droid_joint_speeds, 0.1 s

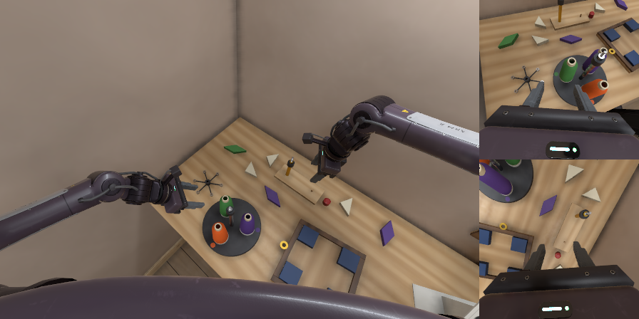R joints 75 45 -95 84 -64 -6 -136, 530 -214 206, 10 15 -98, 99 -13 8, 56. L joints 15 62 -50 103 -33 -4 -140, 431 169 158, 31 -57 -76, -88 -48 0, 59. Torso joints 931. Base. Camera 124 -2 831, 57 5 -82, 8 -100 0

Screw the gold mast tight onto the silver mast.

[-0.01, 0.12, 0.01, 0.10, 0.03, 0.00, -0.02, 0.49, -0.03, 0.02, 0.00, 0.11, 0.03, -0.10, 0.03, 0.46, 0.000, 0.075, 0.097, 0.42]
